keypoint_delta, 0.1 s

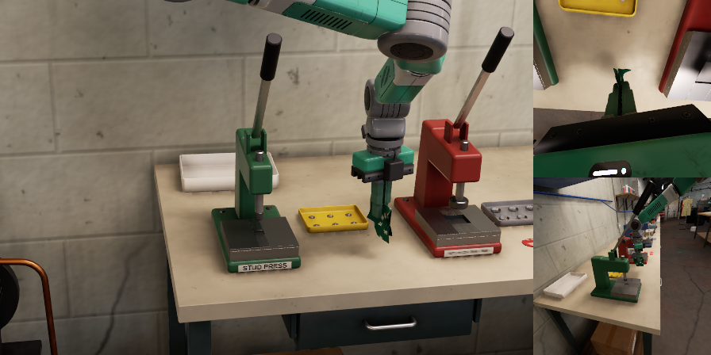R 224 679 1558, 0 100 0, 88 0 47, 3. Base. Camera 771, 0 37 93, 100 -1 0

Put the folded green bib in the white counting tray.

R500501500504500502496500498
